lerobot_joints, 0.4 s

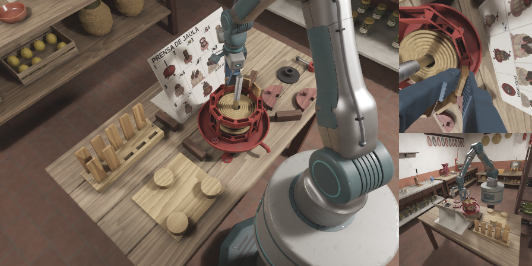R joints 28 36 108 0 35 101, 495 -245 216, 1 0 -100, 78 -63 0, 11. Torso joints 255. Base. Camera 98 430 1029, 35 -43 -83, -79 -62 -1
{"j1.pos": 27.9, "j2.pos": 35.8, "j3.pos": 108.4, "j4.pos": 0.4, "j5.pos": 35.4, "j6.pos": 101.0, "grip.pos": 12, "t1.pos": 255.0, "forward.pos": 0.0, "left.pos": 0.0, "turn_left.pos": 0.0}

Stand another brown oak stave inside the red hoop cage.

{"j1.pos": 27.8, "j2.pos": 36.0, "j3.pos": 108.2, "j4.pos": 0.4, "j5.pos": 35.5, "j6.pos": 101.1, "grip.pos": 29, "t1.pos": 255.0, "forward.pos": 0.0, "left.pos": 0.0, "turn_left.pos": 0.0}
